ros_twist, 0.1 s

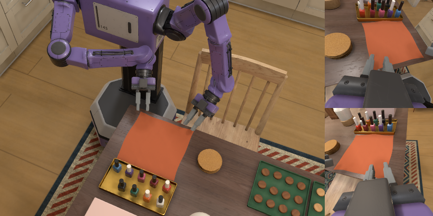R 357 225 809, 78 32 -54, 37 -93 -2, 28. L 352 429 806, 73 -29 -62, -36 -93 2, 28. Camera 1099 562 2003, -53 -18 -82, -39 92 5

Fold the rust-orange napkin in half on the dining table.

right_twist: {linear: {x: 0.000, y: 0.000, z: 0.000}, angular: {x: 0.00, y: 0.00, z: 0.00}}
right_gripper: {position: 0.028}
left_twist: {linear: {x: 0.000, y: 0.000, z: 0.000}, angular: {x: 0.00, y: 0.00, z: 0.00}}
left_gripper: {position: 0.028}
